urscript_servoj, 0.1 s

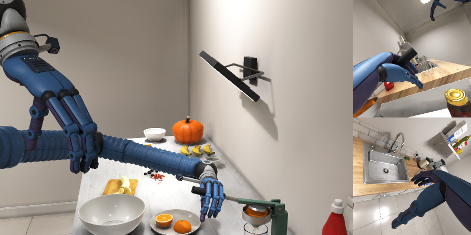R joints 124 18 -87 99 -94 92 -100, 623 110 580, 0 0 -100, 100 0 0, 116, tips 15 -27 139, 23 111 142, 6 111 142, -11 111 137. L joints -33 73 30 87 -13 63 104, 543 684 192, 31 -74 -60, -61 33 -72, 27, tips 15 -22 144, 24 -66 143, 6 -62 143, -10 -63 138. Torso joints 396. Camera 1090 -230 768, -56 79 -24, 82 58 -1
servoj([2.1657, 0.3176, -1.5188, 1.7211, -1.6329, 1.6094, -1.7402]) # right
rq_move(0) # right
set_thumb([0.015, -0.027, 0.139]) # right
set_index([0.023, 0.111, 0.142]) # right
set_middle([0.006, 0.111, 0.142]) # right
set_ring([-0.011, 0.111, 0.137]) # right
servoj([-0.5828, 1.2778, 0.5226, 1.5193, -0.2262, 1.1013, 1.8187]) # left
rq_move(196) # left
set_thumb([0.015, -0.022, 0.144]) # left
set_index([0.024, -0.066, 0.143]) # left
set_middle([0.006, -0.062, 0.143]) # left
set_ring([-0.010, -0.063, 0.138]) # left
set_torso([0.396])

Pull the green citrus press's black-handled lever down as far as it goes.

servoj([2.1667, 0.3161, -1.5183, 1.7185, -1.6323, 1.6101, -1.7417]) # right
servoj([-0.5687, 1.2578, 0.5017, 1.5229, -0.2173, 1.0953, 1.7916]) # left
rq_move(229) # left
set_index([0.022, -0.054, 0.141]) # left
